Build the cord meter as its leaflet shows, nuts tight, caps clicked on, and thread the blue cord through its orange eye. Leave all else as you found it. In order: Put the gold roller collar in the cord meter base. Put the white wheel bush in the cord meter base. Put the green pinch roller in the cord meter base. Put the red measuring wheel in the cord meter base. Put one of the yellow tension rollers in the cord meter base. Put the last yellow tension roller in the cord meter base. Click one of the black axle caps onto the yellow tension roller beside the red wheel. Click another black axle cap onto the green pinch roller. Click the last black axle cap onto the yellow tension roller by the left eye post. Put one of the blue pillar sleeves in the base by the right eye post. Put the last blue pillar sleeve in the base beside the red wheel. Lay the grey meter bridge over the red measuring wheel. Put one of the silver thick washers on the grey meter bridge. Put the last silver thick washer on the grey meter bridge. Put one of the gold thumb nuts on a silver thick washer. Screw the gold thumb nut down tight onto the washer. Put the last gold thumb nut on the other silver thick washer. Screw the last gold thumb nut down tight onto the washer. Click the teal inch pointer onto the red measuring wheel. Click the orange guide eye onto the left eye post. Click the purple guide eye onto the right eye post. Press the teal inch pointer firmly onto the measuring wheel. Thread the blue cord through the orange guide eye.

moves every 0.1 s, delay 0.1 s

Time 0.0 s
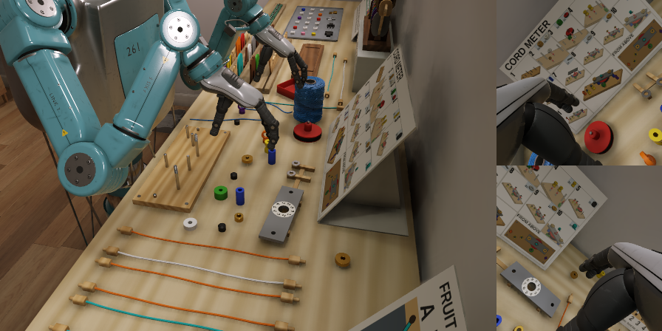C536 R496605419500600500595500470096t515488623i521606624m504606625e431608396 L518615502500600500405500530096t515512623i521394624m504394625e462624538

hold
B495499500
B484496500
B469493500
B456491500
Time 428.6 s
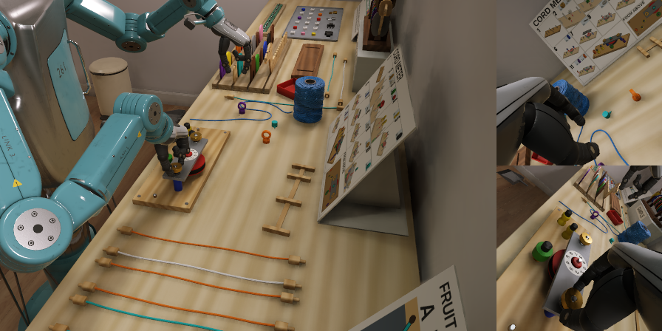C536 R457639441500600500541500591017t514524624i515568625m506544569e423605352 L489617526500600500401500511017t515475624i515431626m507456574e410603560

Rt485507500i514494500
Rt489509500i511492500
Rt497509500i504492500
Rt505511499i497490498
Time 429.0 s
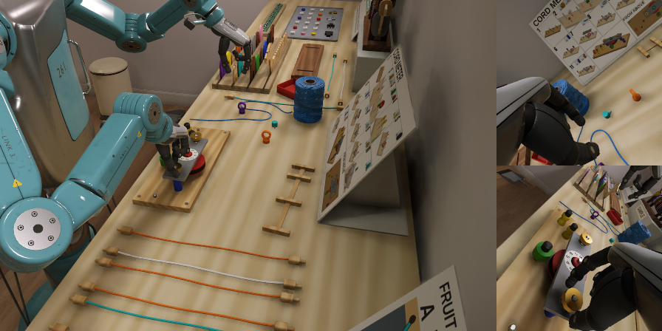C536 R456639441500600500541500591011t499528624i530563625m506544569e423605353 L489617526500600500401500511017t515475624i515431626m507456574e410603560

Rt509512499i493488497
Rt511508500i494491497
Ri494491497
Rt511507499i494492497
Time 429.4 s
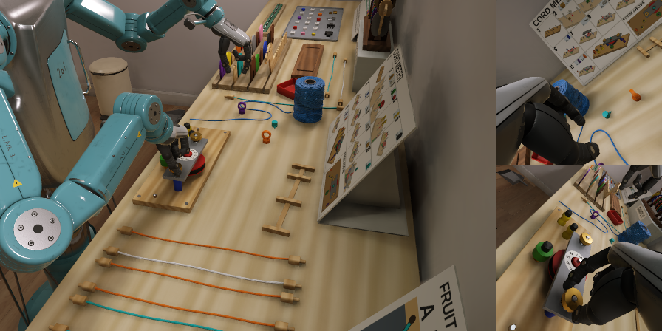C536 R456639441500600500541500591004t500533624i529559625m506544569e423605353 L489617526500600500401500511017t515475624i515431626m507456574e410603560

Rt511508498i493492496
Rt512508497i493492496
Rt511509497i493491496
Rt511510497i494490496
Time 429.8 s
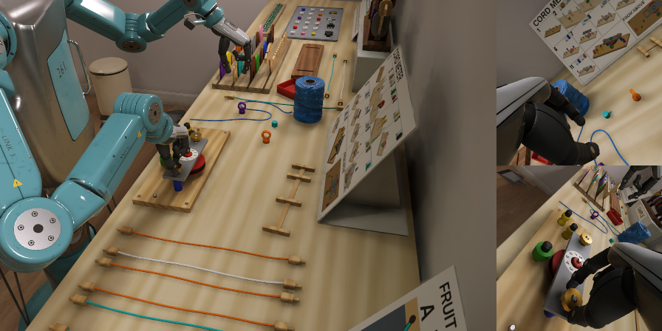C536 R457639441500600500541500591009t506529625i524562626m506544569e423605353 L489617526500600500401500511017t515475624i515431626m507456574e410603560

Rt510511497i495489496
hold
Rt502500500i497500500
Rt501497500i499503500
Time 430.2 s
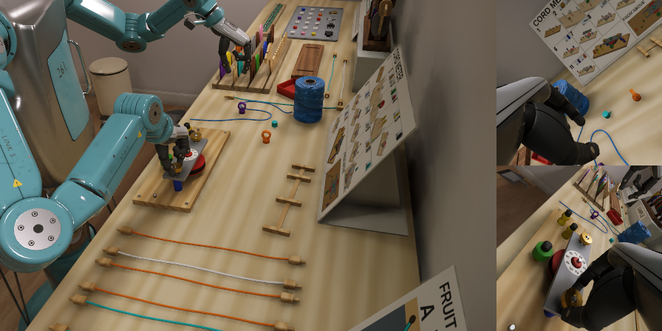C536 R457639441500600500541500591012t513527625i517564625m506544569e423605353 L489617526500600500401500511017t515475624i515431626m507456574e410603560

Rt500496500i499504500
Rt497497499i503503499
Rt490500500i509500500
Rt486505500i514495500
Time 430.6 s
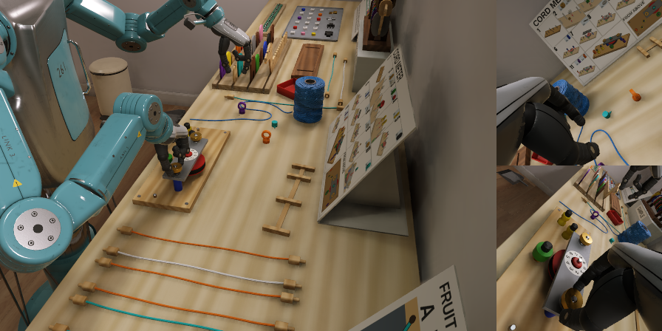C536 R456639441500600500541500591018t514523625i516568625m506544569e423605353 L489617526500600500401500511017t515475624i515431626m507456574e410603560

Rt486508500i513492500
Rt493509499i507492499
Rt502510499i499491498
Rt509511499i494489497
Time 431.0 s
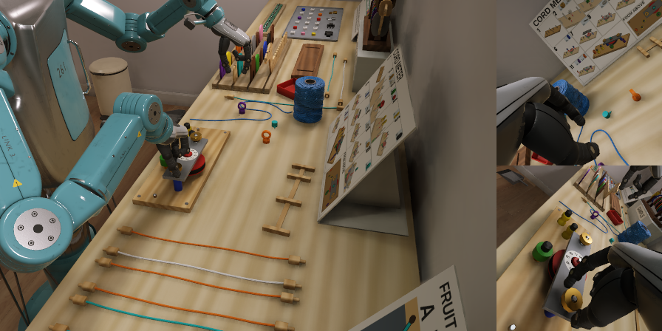C536 R456639441500600500541500591008t498530624i531561625m506544569e423605353 L489617526500600500401500511017t515475624i515431626m507456574e410603560

Rt509511499i493489497
Rt510506500i495492498
Rt511506500i495492498
Rt511506499i494492497
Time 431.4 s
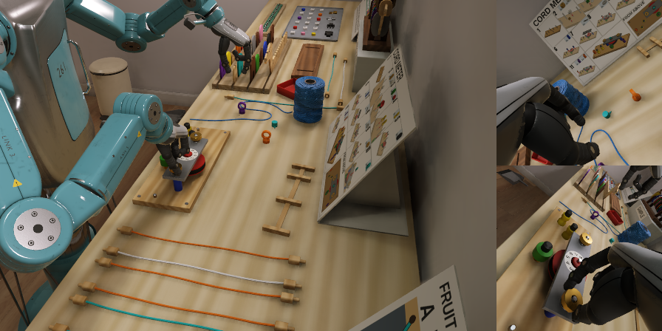C536 R456639441500600500541500591003t500534624i529558625m506544569e423605353 L489617526500600500401500511017t515475624i515431626m507456574e410603560

Rt511507498i493492496
Rt512508497i493492496
Rt512509497i493491496
Rt511510497i494490496
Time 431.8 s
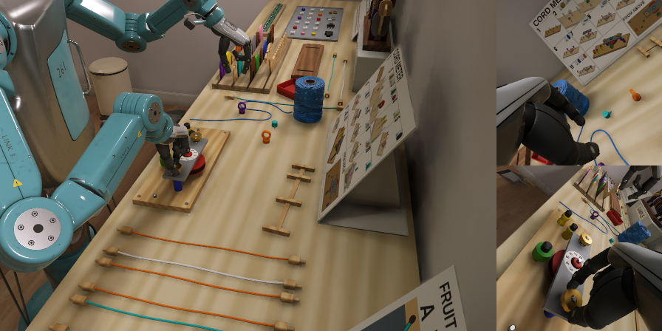C536 R457639441500600500541500591009t506529624i523562625m506544569e423605353 L489617526500600500401500511017t515475624i515431626m507456574e409603560

Rt510511497
Ri498489497
Rt502498500i498502500
Rt501496500i499505500
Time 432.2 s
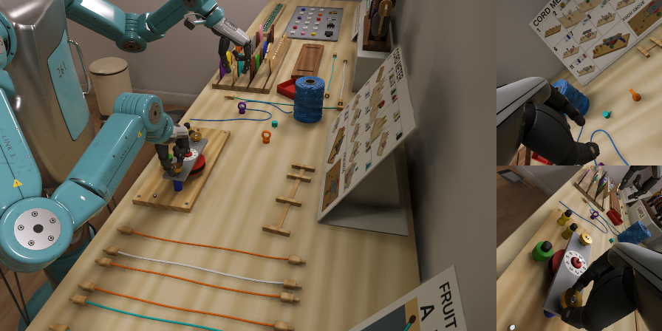C536 R457639441500600500541500591013t514527625i516564625m506544569e423605353 L489617526500600500401500511017t515475624i515431626m507456574e410603560

Rt499496500i502504500
Rt493499500i507501500
Rt487503500i512497500
Rt485507500i514493500
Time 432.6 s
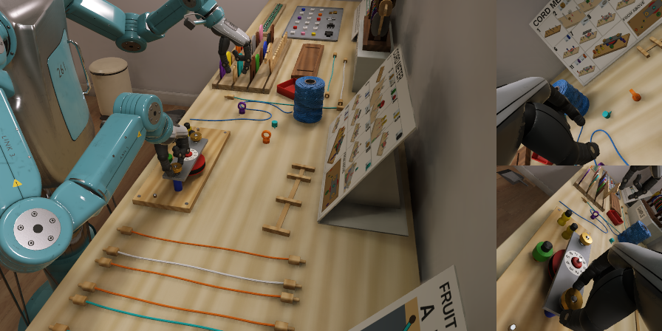C536 R456639441500600500541500591018t512523625i518568625m506544569e423605352 L489617526500600500401500511017t515475624i515431626m507456574e410603560

Rt490508500i509492500
Rt499509499i502492499
Rt507511499i496489498
Rt510512499i494488497
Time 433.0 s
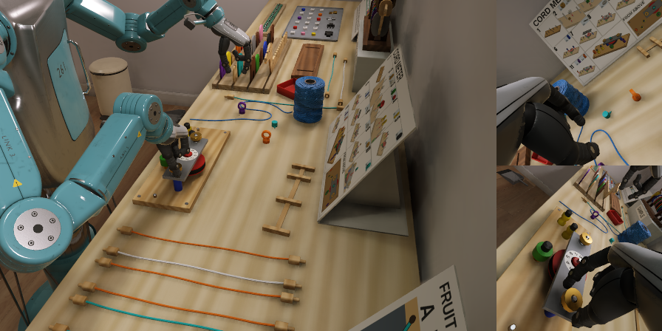C536 R456639441500600500541500591008t498530625i531561626m506544569e423605353 L489617526500600500401500511017t515475624i515431626m507456574e410603560

Rt510507500i494491497
hold
Rt510507499i493492497
Rt511507498i493492496
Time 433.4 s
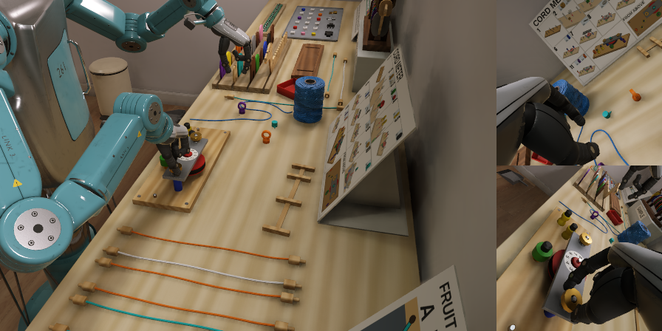C536 R457639441500600500541500591003t501533625i529558626m506544569e423605353 L489617526500600500401500511017t515475624i515431626m507456574e410603560

Rt512507498i493492496
Rt513509497i494491496
Rt512510497i494490496
Rt511511496i495489496
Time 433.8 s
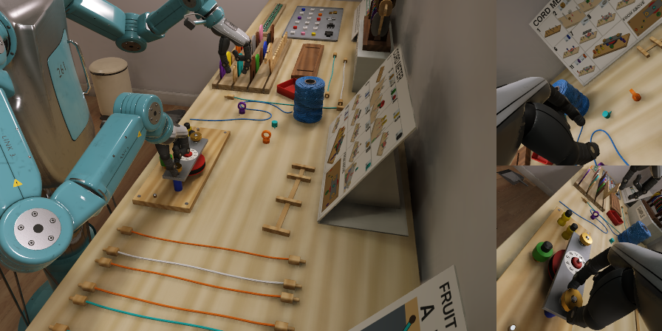C536 R457639441500600500541500591010t507528625i522563626m506544569e423605353 L489617526500600500401500511017t515475624i515431626m507456574e410603560

hold
Rt504500500i498501500
Rt501497500i499504500
Rt500496500i500504500
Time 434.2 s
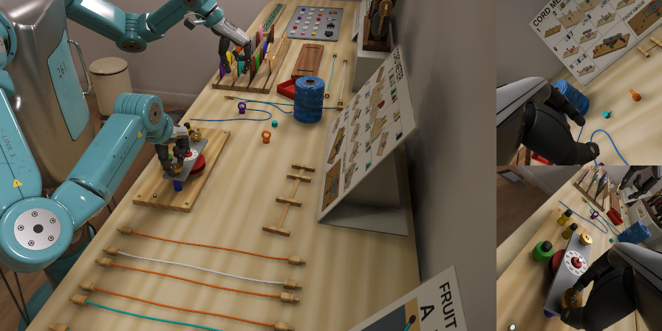C536 R457639441500600500541500591014t514526624i516565625m506544569e423605353 L489617526500600500401500511017t515475624i515431626m507456574e410603560

Rt496498500i505502500
Rt489501500i510499500
Rt485506500i514494500
Rt487508499i512492499
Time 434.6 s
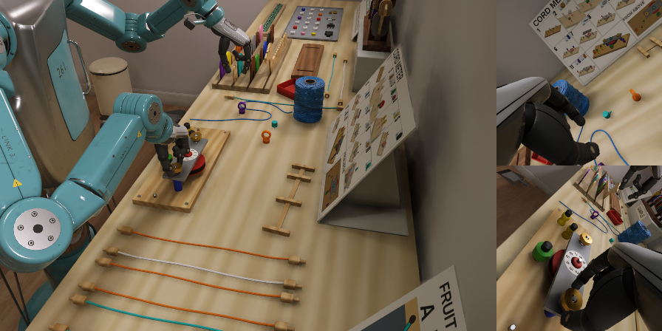C536 R456639441500600500541500591019t512523624i519568626m506544569e423605352 L489617526500600500401500511017t515475624i515431626m507456574e410603560

Rt495509500i505492499
Rt504510499i498490498
Rt509512499i493489497
Rt511508500
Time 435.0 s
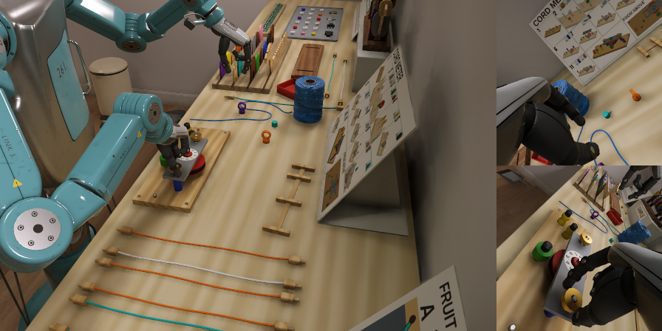C536 R456639441500600500541500591004t499532624i531559625m506544569e423605353 L489617526500600500401500511017t515475624i515431626m507456574e410603560

Rt510507500
Rt510507499i494492497
Rt511507499i494492497
Rt512507498i493492497
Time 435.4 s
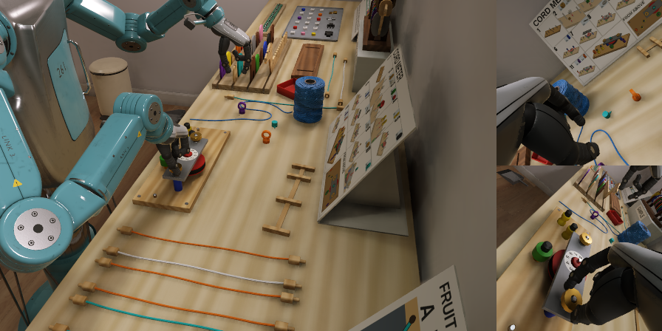C536 R457639441500600500541500591005t502532625i528559625m506544569e423605353 L489617526500600500401500511017t515475624i515431626m507456574e410603560

Rt512509497i493491496
Rt513510497i494491496
Rt512511497i495490496
Ri496489497
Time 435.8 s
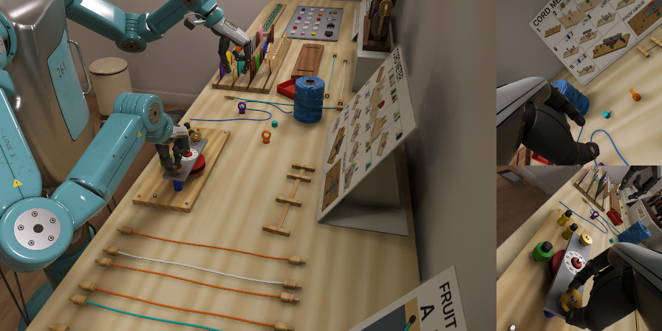C536 R456639441500600500541500591012t508527625i521564626m506544569e423605353 L489617526500600500401500511017t515475624i515431626m507456574e410603560

Rt505500500i496500500
Rt503498500i498502500
Rt502496499i500503499
Rt499498499i503502499
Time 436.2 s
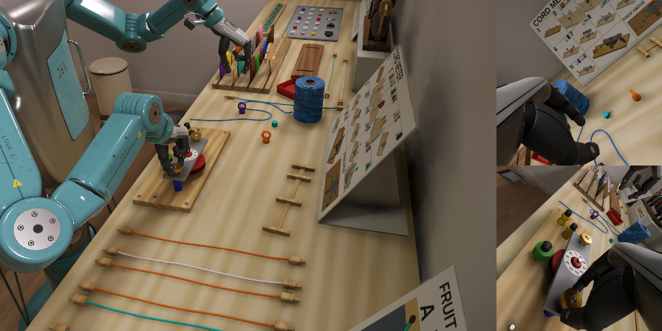C536 R457639441500600500541500591016t513525625i515567626m506544569e423605352 L489617526500600500401500511017t515475624i515431626m507456574e410603560

Rt492500500i508500500
Rt486504500i513496500
Rt485508500i513493500
Rt491509500i508492500
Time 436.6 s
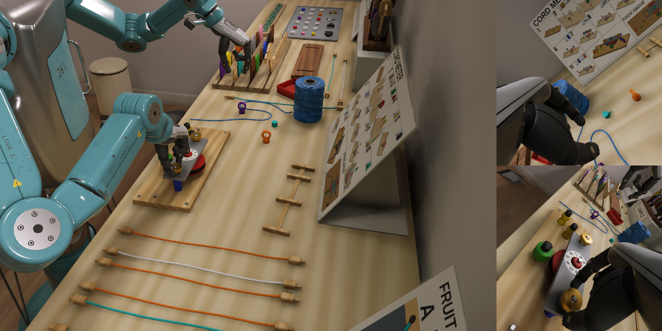C536 R456639441500600500541500591018t509523624i521568625m506544569e423605353 L489617526500600500401500511017t515475624i515431626m507456574e410603560

Rt500510500i500491499
Rt508511499i495489497
Rt510511499i493488497
Rt511507499i494491497
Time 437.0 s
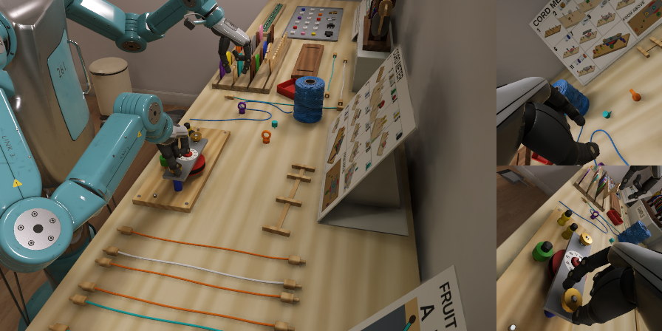C536 R456639441500600500541500591004t499533624i530559625m506544569e423605353 L489617526500600500401500511017t515475624i515431626m507456574e410603560

Ri494491497
Rt511507499i493491496
Rt512508498i493492496
Rt512508498i493491496
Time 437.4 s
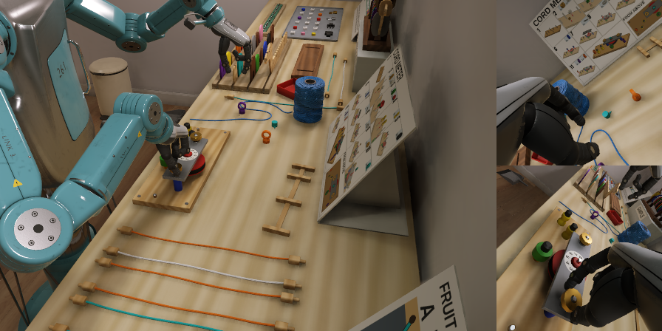C536 R457639441500600500541500591006t502531624i527560626m506544569e423605353 L489617526500600500401500511017t515475624i515431626m507456574e410603560

Rt513510497i494490496
Rt512511497i494489496
Rt511512497
Rt509512497
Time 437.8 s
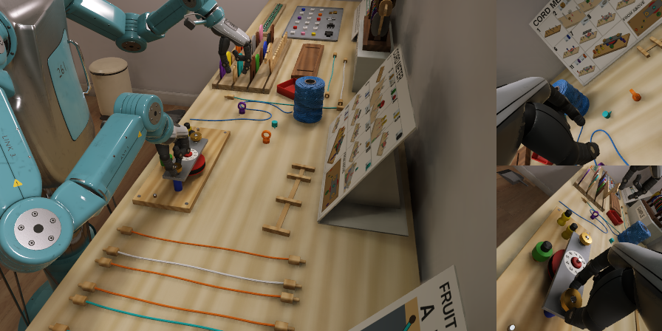C536 R457639441500600500541500591012t509527624i519565626m506544569e423605353 L489617526500600500401500511017t515475624i515431626m507456574e410603560

Rt503499499i498501499
Rt501496499i499504499
R499500500t499496500
Rt494498500i505501500
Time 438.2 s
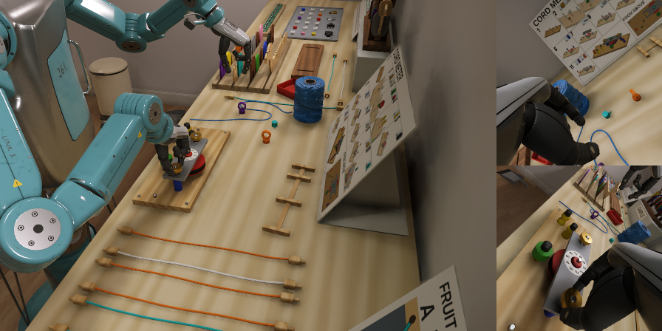C536 R457639441500600500541500591015t514525624i516566625m506544569e423605353 L489617526500600500401500511017t515475624i515431626m507456574e410603560

Rt488502500i511498500
Rt485507500i514494501
Rt489509500i511492500
Rt497509500i504491500
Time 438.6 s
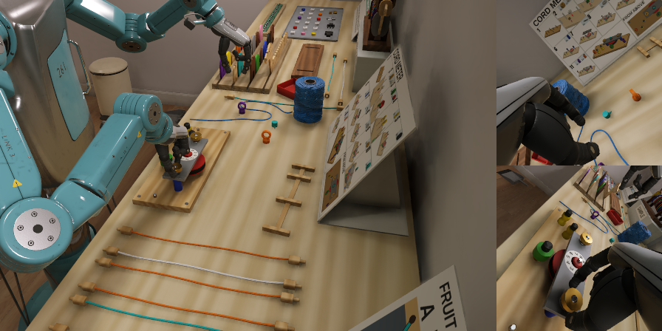C536 R456639441500600500541500591015t503525624i526566625m506544569e423605352 L489617526500600500401500511017t515475624i515431626m507456574e410603560

Rt505511500i497490498
Rt509512499i493488497
Rt510507499i494491497
Rt510507499
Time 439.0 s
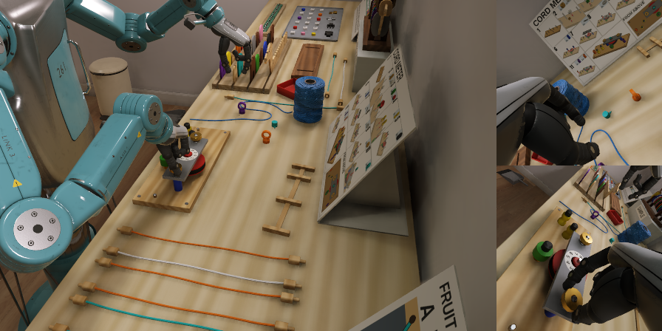C536 R456639441500600500541500591003t500534625i530558625m506544569e423605352 L489617526500600500401500511017t515475624i515431626m507456574e410603560

Rt511506499i494492497
Rt511507498i494492496
Rt511508498i493492496
Rt511509497i493491496
